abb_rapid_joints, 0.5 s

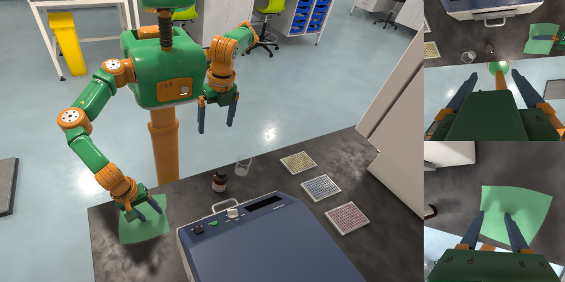R joints 74 45 -82 68 -82 72 24, 441 -188 24, 6 33 -94, -8 -94 -34, 46. L joints 134 5 -115 61 137 -97 49, 377 43 272, 0 0 -100, 0 -100 0, 80. Torso joints 874. Camera 846 -217 735, -63 34 -70, 41 91 7
T_ROB_R: MoveAbsJ [74.1,45.3,-82.0,68.4,-81.9,72.4,24.3], vmax, fine, tool0;
T_ROB_R: g_MoveTo 46.4;
T_ROB_L: MoveAbsJ [134.4,5.3,-114.7,60.8,137.0,-97.5,48.9], vmax, fine, tool0;
T_ROB_L: g_MoveTo 80.0;
Set_torso [873.7];

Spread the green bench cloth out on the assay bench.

T_ROB_R: MoveAbsJ [77.7,47.8,-84.4,76.2,-88.1,74.2,32.6], vmax, fine, tool0;
T_ROB_R: g_MoveTo 58.4;
T_ROB_L: MoveAbsJ [134.7,5.5,-114.6,61.4,137.1,-97.4,49.2], vmax, fine, tool0;
